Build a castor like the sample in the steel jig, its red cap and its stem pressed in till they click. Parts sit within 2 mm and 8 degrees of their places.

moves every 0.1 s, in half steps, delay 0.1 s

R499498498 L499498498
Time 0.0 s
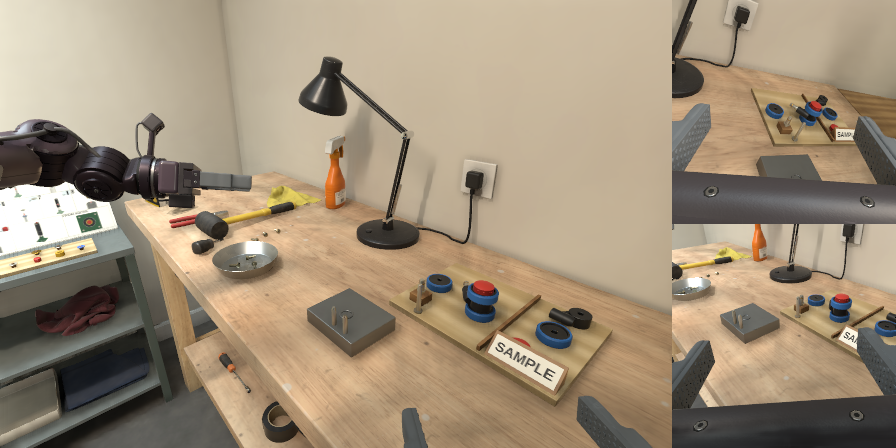C523 R529557295498516599600494503110e536497167 L464545395596516523527468409110e373522308

B501503501
B505510502
B509520504
B513531507
B517540509
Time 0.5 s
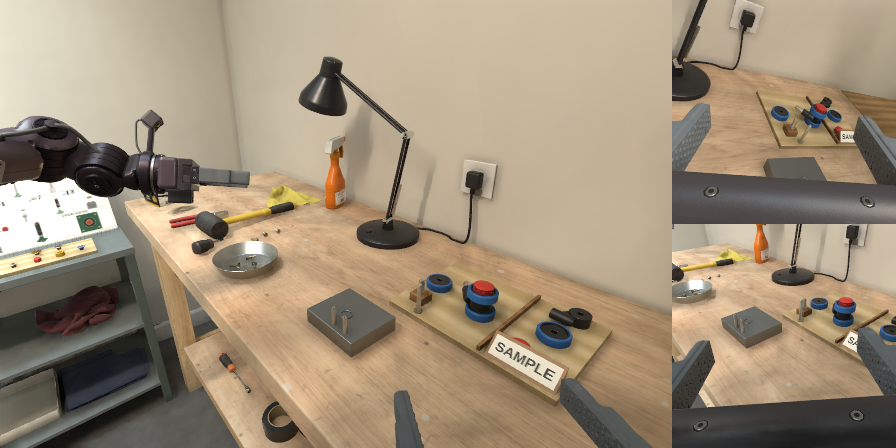C523 R528557300497516599600494504110e536497173 L461544400596516524528469409110e371522312

R494500510 B521547511
B523552512
B524556513
B525558513
B525559513
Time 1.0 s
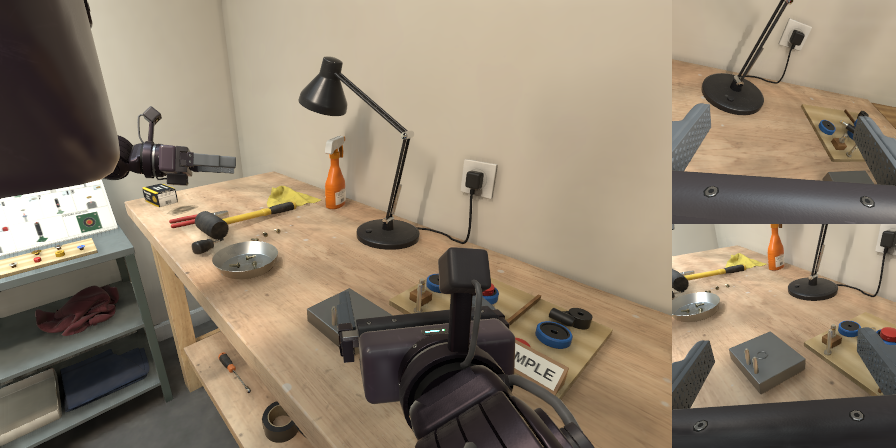C523 R518557331493516598600494508110e531497204 L448545429595516528532468411110e361522337

B524557513
B523554512
B521548511
B518541510
B514533508
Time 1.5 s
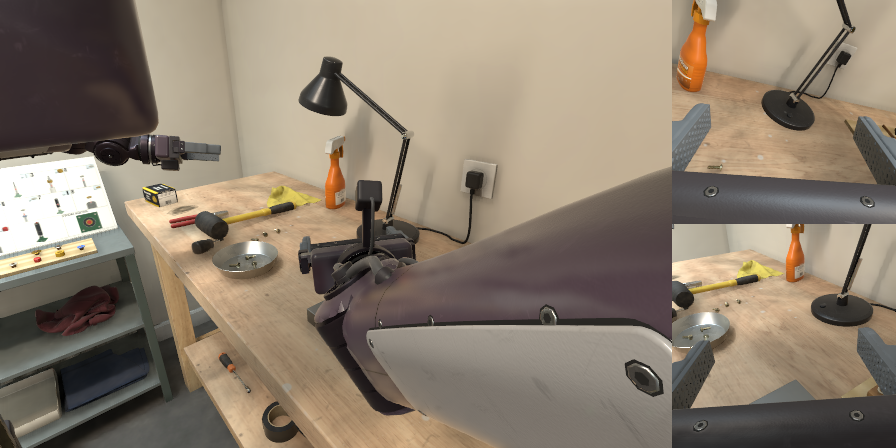C523 R505557367489517598599494512110e524497240 L430545461593516532536468412110e348522365

B510524505
B506514503
hold
hold
hold
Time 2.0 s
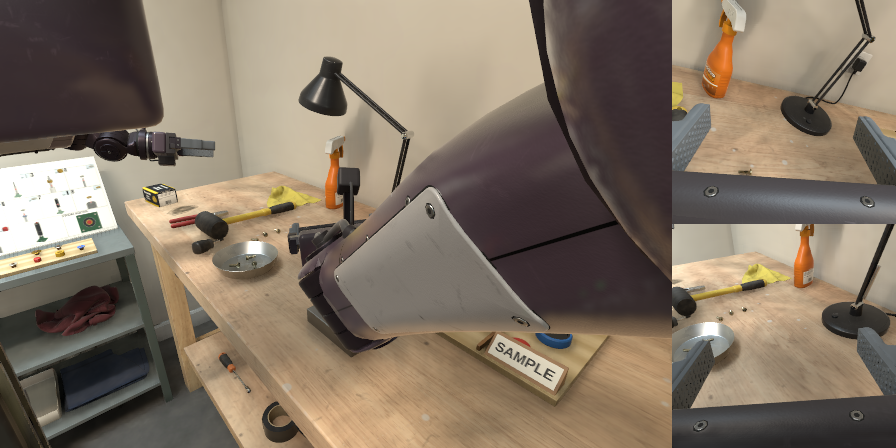C523 R499557380487517598599494514110e521497254 L423545472593516534537468413110e343522374

hold
hold
hold
hold
hold
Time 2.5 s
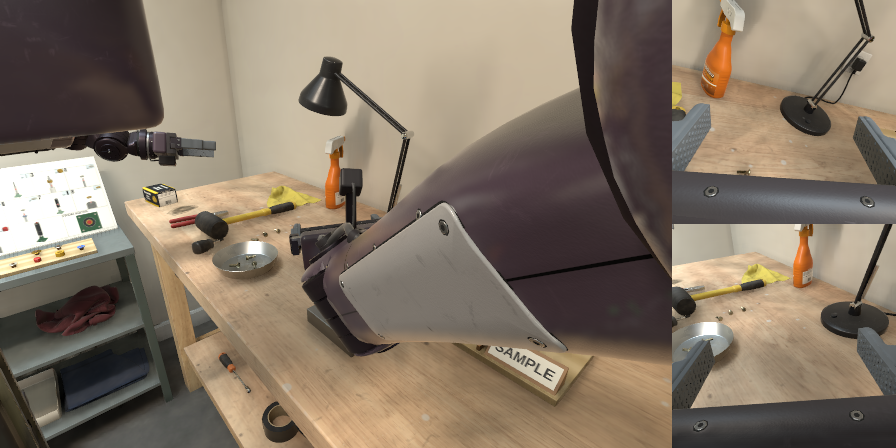C523 R500557379487516598599494514110e521497254 L423545472593516534538468413110e343522375

hold
hold
hold
R498500501498500501500
R496502505498500504500
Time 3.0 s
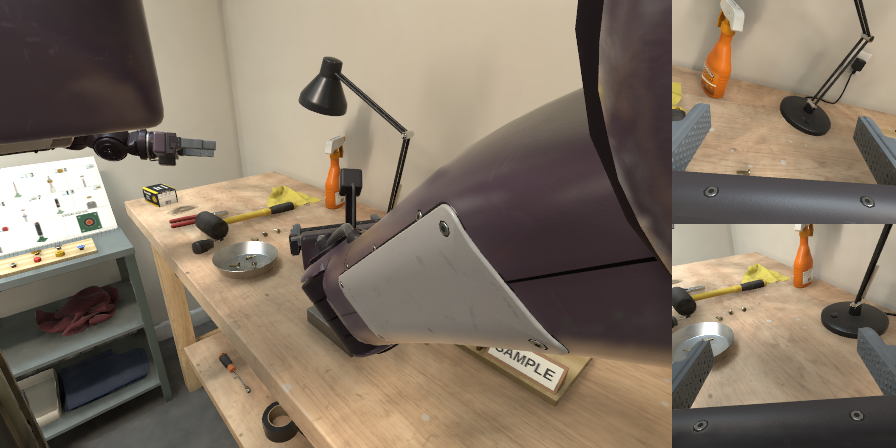C523 R500557379487517598599494514110e521497254 L423545472593516534537468413110e343522375

R495504507497498506500
R493506508494496510500e508502509
R491510512489496513500e512502514
R488514516486496515500e513504515
R487514517484496516500e515506519
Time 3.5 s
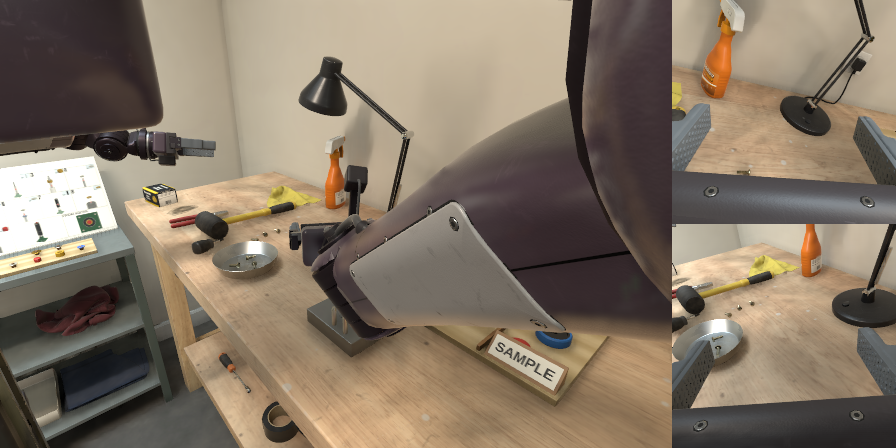C523 R498559383483522596599504517110e523498256 L423545472593516534537468413110e343522375

R488516519482496517500e516506521
R486518520479496519500e518504524
R488518519476496518500e520502528
R490520515473496518500e523500528
R494522513469498515500e525498532
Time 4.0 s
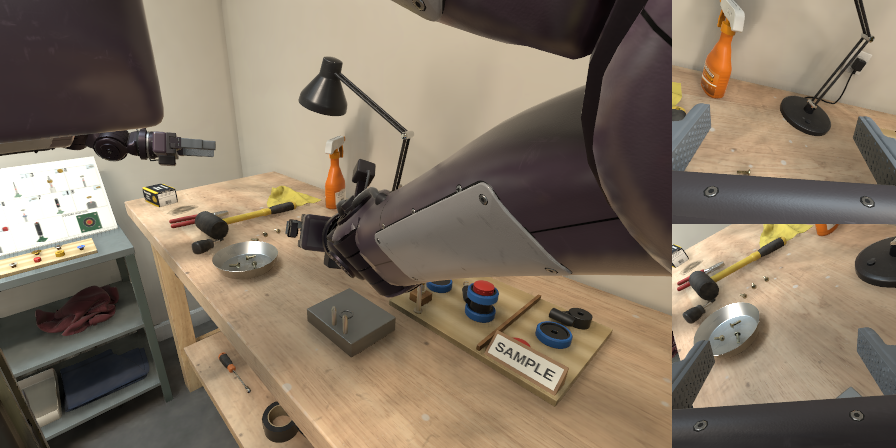C523 R495565388474537589595525517110e527500262 L423545472593516534537468413110e343522375

R500522512468500513500e526496534
R506522506468502509500e527492535
R513522502466506505500e528486537
R520520498467508503500e528482537
R529518495467510498500e528480537
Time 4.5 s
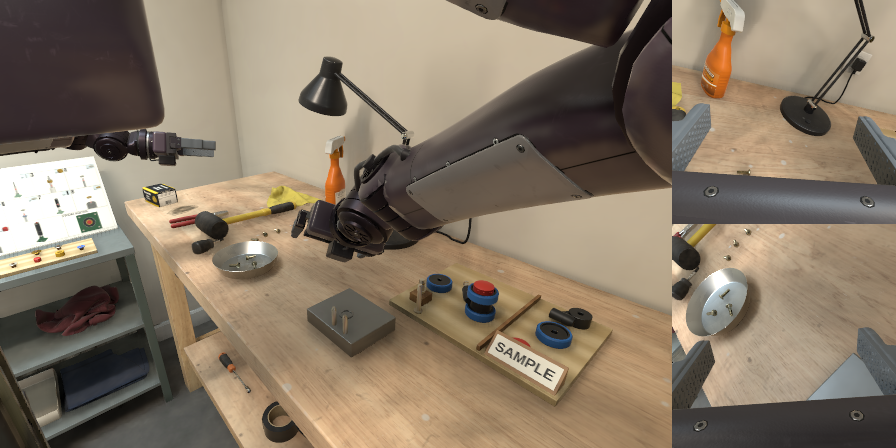C523 R497571391472560575593537505110e534498271 L423545472593516534537468413110e343522375

R539516492468512496500e526478538
R545510490470514492500e525474536
R553506488472516488500e523472535
R558502485475518484500e521472532
R561496486477518483500e520470528
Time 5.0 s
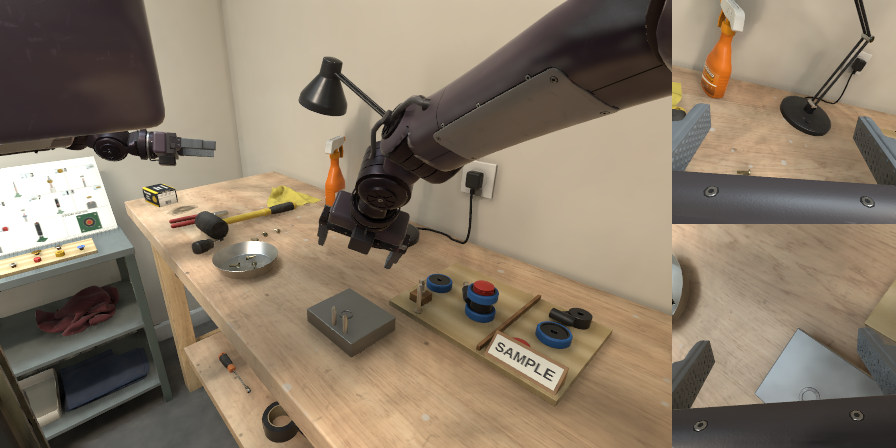C523 R509574389487580558594529482110e541491281 L423545472593516534537468413110e343522375

R563490485481518483500e516470528
R563488485486518483500e513468523
R559486487488516484500e510472522
R553482488489516485500e509476520
R546482488492514486500e507478517
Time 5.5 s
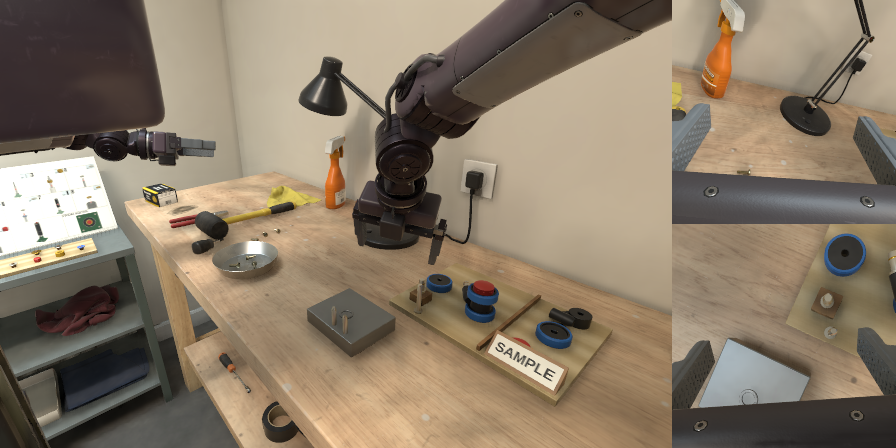C523 R526572386509589546592510463110e545483287 L423545472593516534537468413110e343522374

R538484490495510487500e506482510
R528488493497508490500e502488512
R518490495497506495500
R509494495
hold
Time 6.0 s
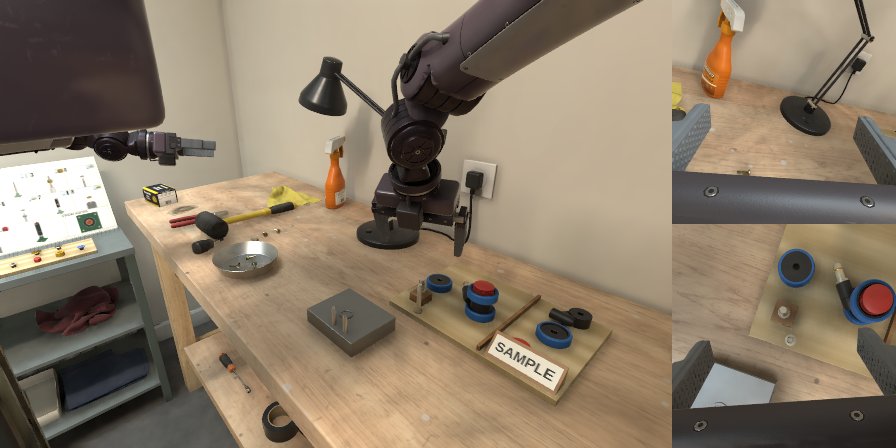C523 R535568384520589541589500455110e547478289 L423545472593516534537468413110e343522374

R499500498
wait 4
R498498497
hold
hold
R499514498499500498460
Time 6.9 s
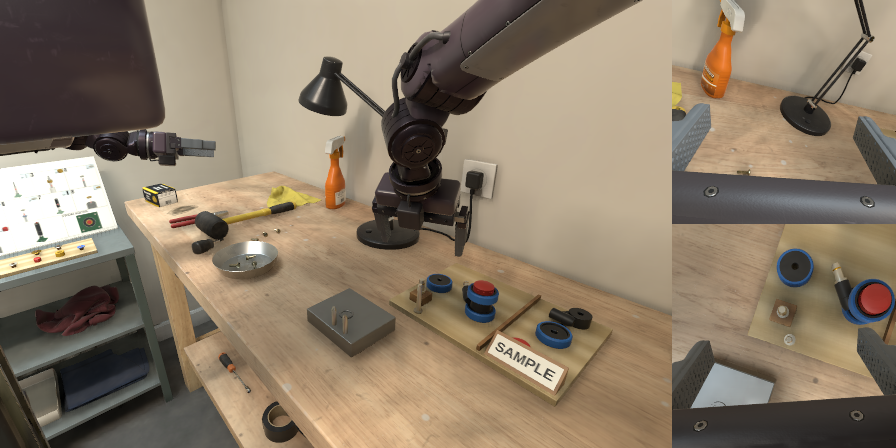C523 R535568384520589541589500455110e547478289 L423545472593516534537468413110e343522374

R500530500499500498460
R503538501500500500460
R504538500
R502540499502500499460
R502542499502500499460
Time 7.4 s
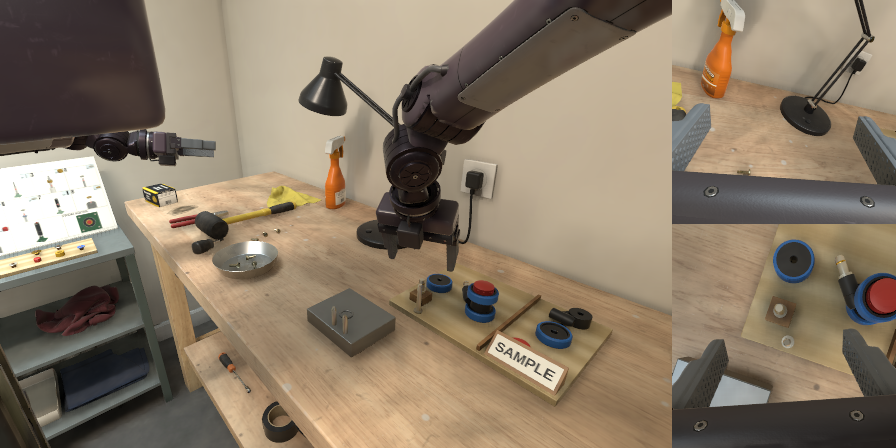C523 R536577384520589540589500455081e546481291 L423545472593516534537468413110e343522375

R502540499502500499461
R501540502
R501540502
R501540502
R501536502e499512519
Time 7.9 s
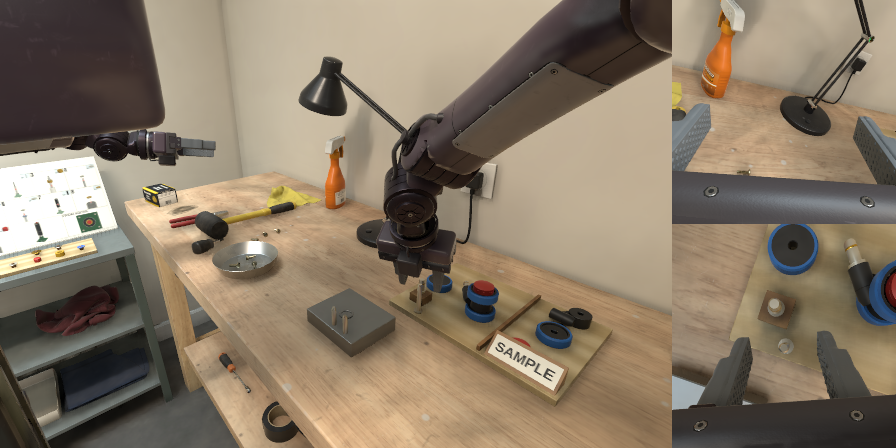C523 R536589385521589541589500455042e546487294 L423545472593516534537468413110e343522374

R501532502
R503520501500500500500
R499510498
hold
hold
